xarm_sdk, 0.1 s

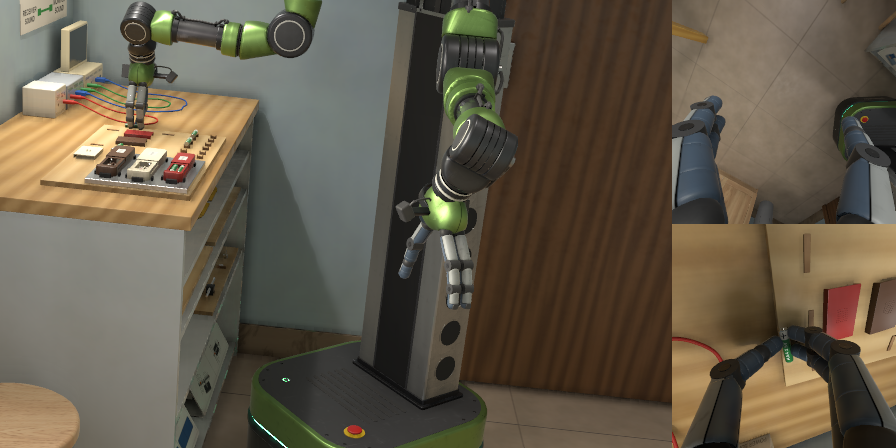R 386 -488 825, 16 19 -97, 62 74 25, 6, tips 0 -10 145, 12 12 146, -12 14 146. L 440 591 846, 10 7 -99, -16 -98 -9, 126, tips 0 75 145, 12 -74 147, -12 -74 147. Base. Camera 1445 1580 1413, -60 -73 -33, -79 60 10
right.set_servo_cartesian([386.4, -488.3, 824.5, 165.7, 0.0, 140.0])
right.set_gripper_position(38)
right.move_thumb(0.0, -9.8, 145.1)
right.move_index(11.5, 11.9, 146.5)
right.move_middle(-11.5, 14.0, 146.5)
left.set_servo_cartesian([439.9, 591.3, 846.3, -175.1, -5.0, -9.6])
left.set_gripper_position(850)
left.move_thumb(0.0, 75.2, 145.4)
left.move_index(11.5, -74.1, 146.5)
left.move_middle(-11.5, -74.1, 146.5)
base.move(0.0, 0.0, 0.0)

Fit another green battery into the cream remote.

right.set_gripper_position(0)
right.move_thumb(0.0, -1.0, 141.2)
right.move_index(11.5, 3.7, 143.6)
right.move_middle(-11.5, 8.1, 144.6)
left.set_servo_cartesian([440.0, 591.4, 846.3, -175.1, -5.0, -9.6])
base.move(0.1, 0.1, 0.0)
